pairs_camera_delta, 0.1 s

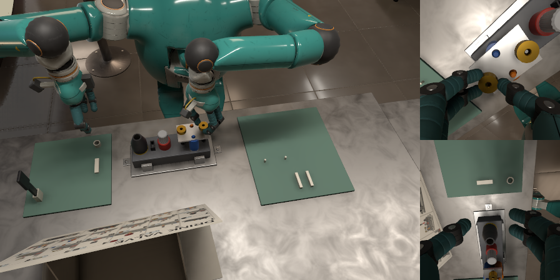R -296 -55 785, 0 57 82, -14 -82 56, 48, tips 0 -33 146, 12 32 146, -12 32 147. L -19 -43 874, -1 57 82, -82 -47 32, 17, tips 0 17 145, 12 -17 147, -12 -17 146. Base. Camera 821, 1 -57 -82

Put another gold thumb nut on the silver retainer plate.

R: position x=+0 y=+0 z=+0 rotation rx=-0.1 ry=+0.0 rz=+0.0 grip=+1 thumb thumb_x=+0 thumb_y=+0 thumb_z=+0 index index_x=+0 index_y=-1 index_z=+0 middle middle_x=+0 middle_y=+0 middle_z=+0 | L: position x=+1 y=-1 z=+1 rotation rx=-0.1 ry=+9.1 rz=+13.1 grip=-15 thumb thumb_x=+0 thumb_y=-8 thumb_z=-3 index index_x=+0 index_y=+7 index_z=-2 middle middle_x=+0 middle_y=+5 middle_z=-2 | base forward=+0 left=+0 turn_left=+0.0
